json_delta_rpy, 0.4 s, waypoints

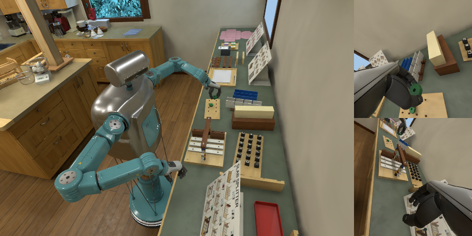R 358 -309 1074, 0 0 -100, 71 70 0, 33, tips 15 23 124, 22 70 125, 4 71 125. L 460 402 1063, 1 0 -100, -80 -61 0, 27, tips 15 -25 124, 21 -68 125, 4 -67 125. Base. Camera 582 -832 1893, -25 73 -63, 96 25 -9

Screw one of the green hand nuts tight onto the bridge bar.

{"right": {"position": {"x": 0.0, "y": 0.0, "z": 0.1}, "thumb": {"thumb_x": -0.2, "thumb_y": 0.2, "thumb_z": -0.4}, "index": {"index_x": 0.1, "index_y": -0.8, "index_z": 0.5}, "middle": {"middle_x": -0.2, "middle_y": 0.0, "middle_z": -0.5}}, "left": {"position": {"x": -14.5, "y": -113.6, "z": 45.5}, "rotation": {"roll": 0.1, "pitch": 1.0, "yaw": 13.9}, "grip": 0.13, "thumb": {"thumb_x": 2.0, "thumb_y": -18.9, "thumb_z": -5.0}, "index": {"index_x": -0.6, "index_y": 13.7, "index_z": -3.9}, "middle": {"middle_x": 0.4, "middle_y": 6.1, "middle_z": -2.0}}}
